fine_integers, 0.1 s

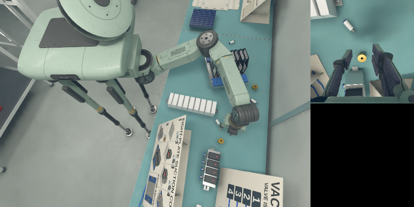R 668 -286 98, 0 1 -100, 96 -29 0, 44. Base. Camera 434 -503 947, -15 37 -91, 99 8 -13
66783,-28599,9801,-25226,-18656,-93,4417,0,0,0

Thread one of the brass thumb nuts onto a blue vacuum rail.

66013,-31293,7601,-25189,-18799,13,4420,-2,1,0
